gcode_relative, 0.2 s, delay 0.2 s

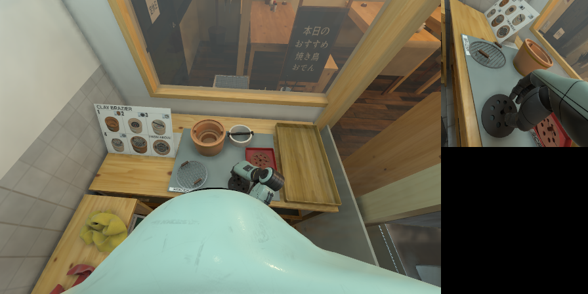R 406 -140 83, 0 -1 -100, 87 49 0, 34, tips 20 30 149, 31 83 150, 8 83 150, -13 48 80. Camera 99 -7 876, 55 -6 -84, -10 -99 0

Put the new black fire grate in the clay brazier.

G91 G1 X0.0 Y-0.1 Z-0.7 A0.0 B0.0 C0.0 S34.3
